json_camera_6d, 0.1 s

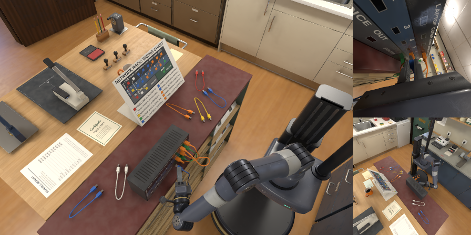R 11 246 1120, -7 -81 58, 1 -58 -82, 13. Base. Camera 2005, 0 -58 -82
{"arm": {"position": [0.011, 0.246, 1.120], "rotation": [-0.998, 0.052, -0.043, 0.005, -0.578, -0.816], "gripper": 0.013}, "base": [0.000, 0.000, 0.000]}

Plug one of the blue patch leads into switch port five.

{"arm": {"position": [0.006, 0.244, 1.122], "rotation": [-0.998, 0.054, -0.044, 0.005, -0.578, -0.816], "gripper": 0.000}, "base": [0.000, 0.000, 0.000]}
